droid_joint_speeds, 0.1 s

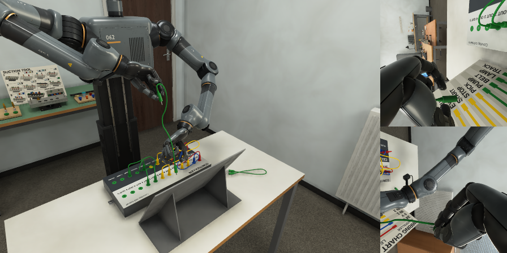R joints 116 90 -135 138 6 9 16, 460 -60 492, 67 31 -67, -42 91 0, 1, tips 17 36 123, 24 49 124, 6 57 125, -14 42 56. L joints 34 44 -68 88 -76 16 60, 517 -22 218, 69 -27 -67, 35 94 0, 14, tips 17 -25 108, 26 -66 109, 6 -44 69, -13 -41 62. Torso joints 899. Base. Camera 1104 -448 763, -68 57 -46, 63 77 2

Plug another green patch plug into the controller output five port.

[0.00, 0.00, 0.00, 0.00, 0.00, 0.00, 0.00, 1.00, 0.000, 0.000, 0.000, 0.000, 0.000, 0.000, 0.000, 0.000, 0.000, 0.000, 0.000, 0.000, 0.00, 0.00, 0.00, 0.00, 0.00, 0.00, 0.00, 0.75, 0.000, 0.000, 0.000, 0.000, 0.000, 0.000, 0.000, 0.006, 0.010, 0.000, 0.000, 0.000, 0.000, 0.000, 0.000, 0.00]
